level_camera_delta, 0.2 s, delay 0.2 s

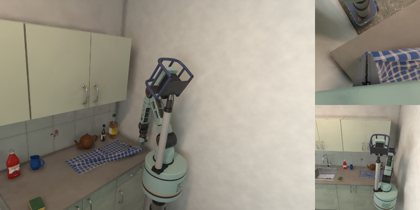R -4 992 1617, 8 99 -14, -81 -2 -58, 2. Camera 1982, 4 31 95, 99 -14 0

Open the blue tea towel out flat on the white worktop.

R545557506495468499498
